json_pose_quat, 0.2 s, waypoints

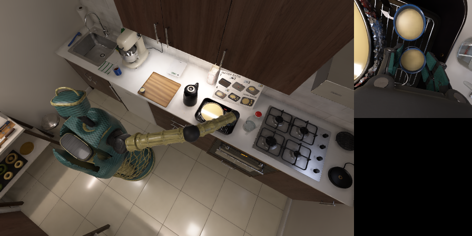R 790 -824 58, 18 1 -98, 6 -100 0, 55. Base. Camera 48 -779 1544, 31 24 -92, 55 -83 -3
{"arm": {"position": [0.790, -0.824, 0.058], "rotation": [0.000, -0.996, -0.030, -0.090], "gripper": 0.055}, "base": [0.000, 0.000, 0.000]}

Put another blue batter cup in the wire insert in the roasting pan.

{"arm": {"position": [0.790, -0.823, 0.058], "gripper": 0.049}}
